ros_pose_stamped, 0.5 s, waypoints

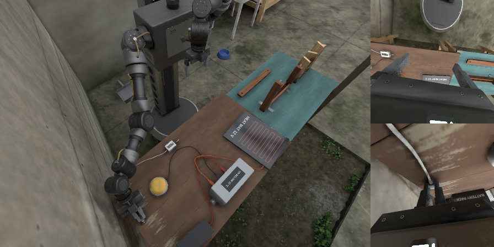R 671 -660 18, 62 -1 -79, 2 100 0, 13. L 312 -53 293, 0 0 -100, 0 100 0, 110. Base. Camera 853 -560 964, -40 33 -85, 62 79 1
right_pose: {position: {x: 0.6712, y: -0.6604, z: 0.0181}, orientation: {x: 0.009, y: 0.945, z: -0.001, w: 0.326}}
right_gripper: {position: 0.0128}
left_pose: {position: {x: 0.3122, y: -0.0533, z: 0.2930}, orientation: {x: 0.001, y: -1.000, z: 0.000, w: 0.001}}
left_gripper: {position: 0.1100}
base: {forward: 0.0000, left: 0.0000, turn_left: 0.000}

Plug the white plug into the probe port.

right_pose: {position: {x: 0.6612, y: -0.6339, z: 0.0999}, orientation: {x: 0.004, y: 0.944, z: -0.001, w: 0.331}}
right_gripper: {position: 0.0000}
left_pose: {position: {x: 0.3123, y: -0.0532, z: 0.2930}, orientation: {x: 0.000, y: -1.000, z: 0.000, w: 0.001}}
